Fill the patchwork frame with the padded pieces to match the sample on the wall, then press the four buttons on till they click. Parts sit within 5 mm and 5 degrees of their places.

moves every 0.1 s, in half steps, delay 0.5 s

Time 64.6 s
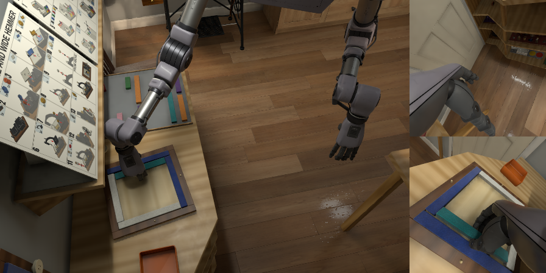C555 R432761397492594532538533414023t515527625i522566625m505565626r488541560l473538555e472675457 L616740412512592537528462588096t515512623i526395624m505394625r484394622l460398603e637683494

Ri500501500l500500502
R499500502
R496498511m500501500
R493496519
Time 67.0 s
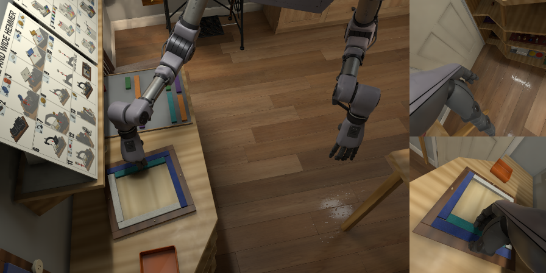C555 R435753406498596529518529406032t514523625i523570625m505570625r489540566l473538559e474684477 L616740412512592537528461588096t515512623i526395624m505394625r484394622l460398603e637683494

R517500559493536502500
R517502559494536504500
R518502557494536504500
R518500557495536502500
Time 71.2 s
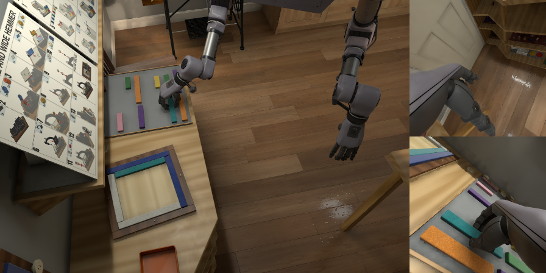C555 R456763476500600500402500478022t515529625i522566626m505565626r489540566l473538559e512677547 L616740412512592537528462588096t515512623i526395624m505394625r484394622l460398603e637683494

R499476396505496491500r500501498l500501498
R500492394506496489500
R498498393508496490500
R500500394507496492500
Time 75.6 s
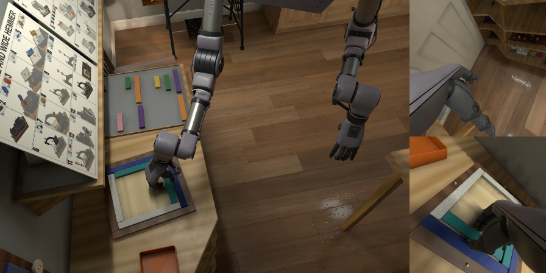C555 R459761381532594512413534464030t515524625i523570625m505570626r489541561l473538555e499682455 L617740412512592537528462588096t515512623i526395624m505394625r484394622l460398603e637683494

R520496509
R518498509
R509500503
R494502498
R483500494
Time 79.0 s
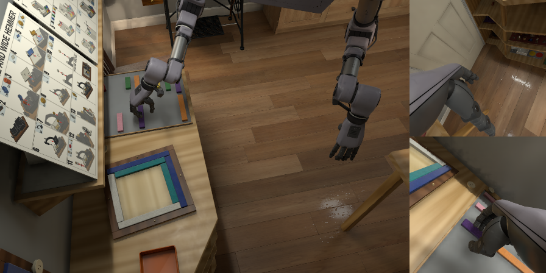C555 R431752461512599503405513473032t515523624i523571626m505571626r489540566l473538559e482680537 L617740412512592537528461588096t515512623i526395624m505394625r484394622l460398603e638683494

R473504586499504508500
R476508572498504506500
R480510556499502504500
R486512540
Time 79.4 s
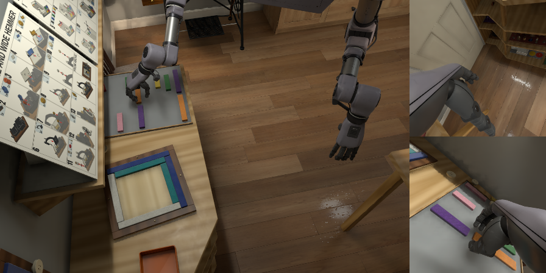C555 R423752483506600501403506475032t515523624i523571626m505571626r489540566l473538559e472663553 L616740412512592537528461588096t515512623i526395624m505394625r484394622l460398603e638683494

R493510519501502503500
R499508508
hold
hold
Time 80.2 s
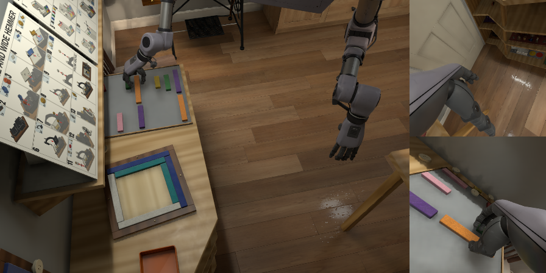C555 R416755504500600500402500479032t515523624i523571626m505571626r489540566l473538559e466649560 L617740412512592537528462588096t515512623i526395624m505394625r484394622l460398603e637683494

R501522498
R499510502
hold
hold
Rt500501500i500497500m500498500
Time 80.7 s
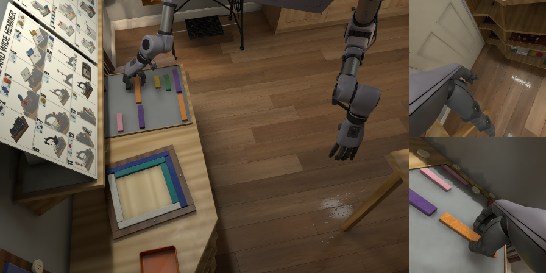C555 R415760504500600500402500479032t515523624i523571626m505571626r489540566l473538559e469654559 L616740412512592537528462588096t515512623i526395624m505394625r484394622l460398603e637683494

Rt500504500i499494500m500494500
hold
Rt500504500i499494500m500494500
Rt500504500i499494500m500494500
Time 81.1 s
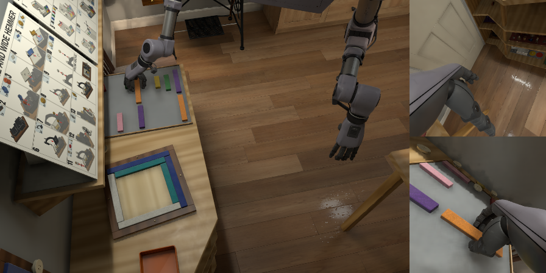C555 R415763504500600500402500479032t515523624i523571626m505571626r489540566l473538559e472658557 L616740412512592537528462588096t515512623i526395624m505394625r484394622l460398603e637683494

Rt500499500i500496500m500494500
Rt501503499i500498499m500499499
Rt501506498i500498498m500499498r500500498l500500498
R502498501i500498499r500500497
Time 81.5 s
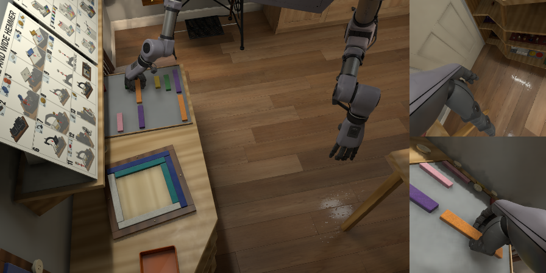C555 R415763504500600500402500479023t515527624i522565626m505565626r489540566l473538559e472658557 L616740412512592537528462588096t515512623i526395624m505394625r484394622l460398603e637683494

R500480500t500507499i500496499m500497499l500500497
R499462496500498500500r500500497
R496454475499488502500
R497458456501478504500r500501498l500501498
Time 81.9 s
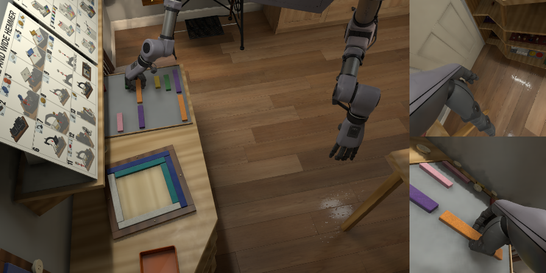C555 R415763504500600500402500479022t515526624i522562626m505562626r489540566l473538559e472658557 L617740412512592537528462588096t515512623i526395624m505394625r484394622l460398603e637683494

R496474446500474506500
R496488441500472506500
R497496444500472506500
R496498447498474506500
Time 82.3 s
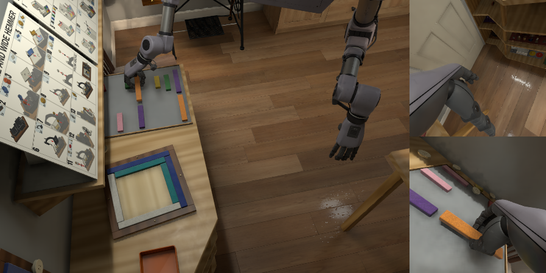C555 R415757504500600500403500478021t515527624i522563625m505563625r489540562l473538556e469653559 L616740412512592537528461588096t515512623i526395624m505394625r484394622l460398603e637683494

R496500458498480506500
R498500470499486504500
hold
R499500496
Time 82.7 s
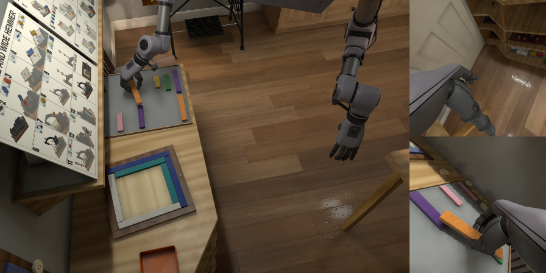C555 R414752491495600500409495459021t515527624i522563625m505563625r488541561l473539554e464651558 L617740412512592537528462588096t515512623i526395624m505394625r484394622l460398603e637683494

hold
hold
B501500501
B503501510
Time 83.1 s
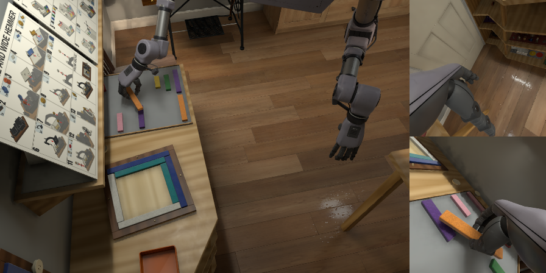C555 R413752483492600498416492447021t515527624i522563625m505563625r488541561l473539554e465655555 L617740412512592537528462588096t515512623i526395624m505394625r484394622l460398603e637683494

B506502525
B509504541
B512505554
B515506562
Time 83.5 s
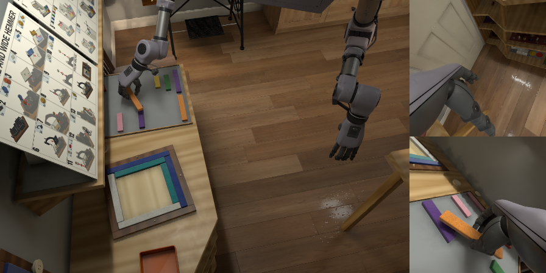C555 R413752483492600498416492447021t515527624i522563625m505563625r488541561l473539554e465656555 L617740412512592537528461588096t515512623i526395624m505394625r484394622l460398603e637683494

B516506565
B515506563
B513506554
B510504541
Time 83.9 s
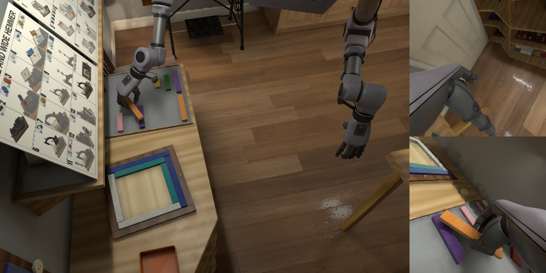C555 R414752466492600497421492439021t514527624i522563625m505563625r488541561l473539554e461656545 L623740414508592538520462590096t515512623i526395624m505394625r484394622l460398603e637683497

B505502525
hold
hold
R499500502
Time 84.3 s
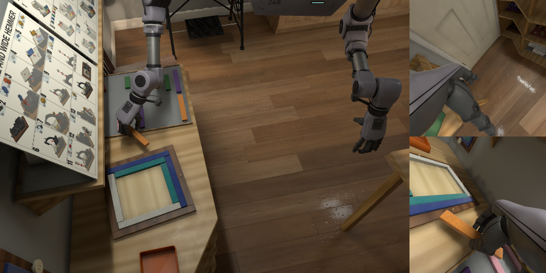C555 R422752431492600496434492425021t514527624i522563625m505563625r488541561l473539554e452656517 L637740420501592538502462592096t515512623i526395624m505394625r484394622l460398603e635683504

hold
hold
R504500484503492499500
R508500467508484496500
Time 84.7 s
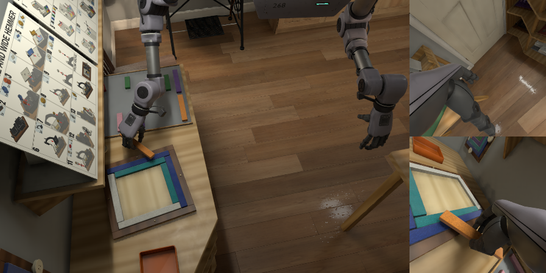C555 R427752420493600496439492421021t514527624i522563625m505563625r488541561l473539554e451656504 L642740423498592538496462592096t515512623i526395624m505394625r484394622l460398603e634683507

R513500447510476497500
R516500438510470497500
R519498430509466499500
R517498430506464500500
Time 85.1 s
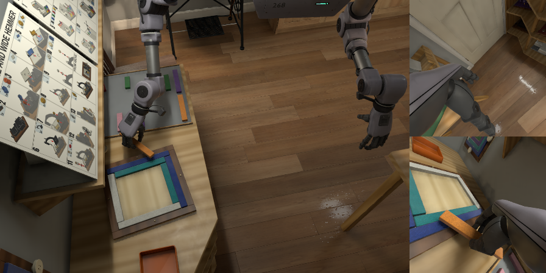C555 R426752420493600496439492421021t514527624i522563625m505563625r488541561l473539554e451655505 L642740423499592538496461592096t515512623i526395624m505394625r484394622l460398603e633683507

R519500430503464503500
R519500430501464504500
R520500433499464504500
R518498432494466504500
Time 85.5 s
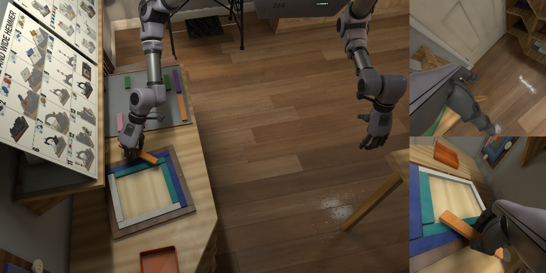C555 R430752408496600501456499410021t514527624i522563625m505563625r488541561l473539554e451660499 L642740423499592538496462592096t515512623i526395624m505394625r484394622l460398603e633683507

R517498436490466505500
R517500436488466504500
R516500438484468503500
R515498442482470502500
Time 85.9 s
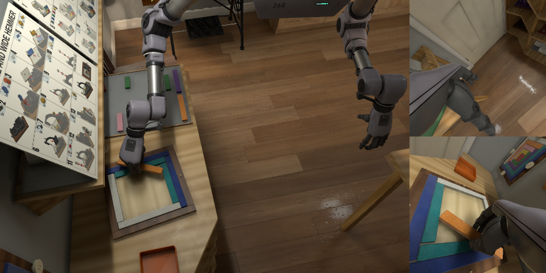C555 R434753393494600502482500402021t514527624i522563625m505563625r488541561l473539554e453668489 L642740423499592538496462592096t515512623i526395624m505394625r484394622l460398603e633683507

R513500447481470500500
R513502447480470497500
R511502453480474497500
R510502461482478498500
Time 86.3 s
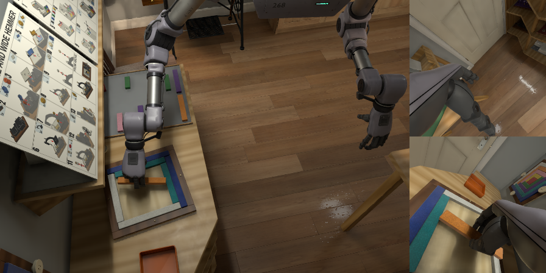C555 R438752378491599492507492401021t514527624i522563625m505563625r488541561l473539554e456673479 L642740423499592538496462592096t515512623i526395624m505394625r484394622l460398603e633683507

R506504472486484497500
R505502481491490497500
R502502488494494498500
R502502494
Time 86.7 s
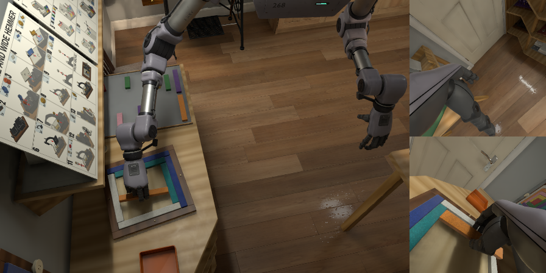C555 R441753365496597476529478407021t514527624i522563625m505563625r488541561l473539554e456675470 L642740423499592538496462592096t515512623i526395624m505394625r484394622l460398603e633683507

hold
hold
hold
hold
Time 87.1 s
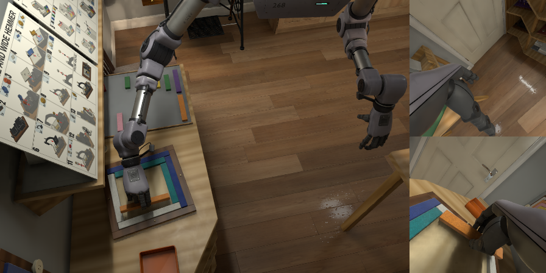C555 R442753359500594466537469413021t514527624i522563625m505563625r488541561l473539554e456674462 L642740423499592538496462592096t515512623i526395624m505394625r484394622l460398603e633683507

R500504500504500499500
R499508497506500500500
R499514497504502499500
R500518500
R504518499502502501500
R507514498
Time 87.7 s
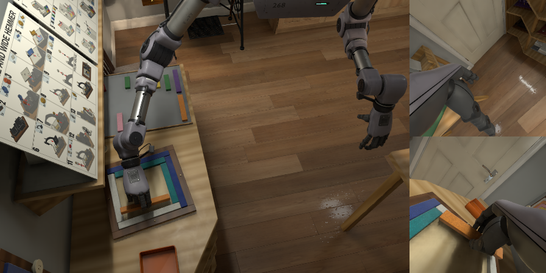C555 R443753359501594466538468413021t514527624i522563625m505563625r488541561l473539554e456674460 L642740423499592538496462592096t515512623i526395624m505394625r484394622l460398603e633683507

R506510500501502498500
R504506499501502496500
R503508499503502492500
R499512497504500489500
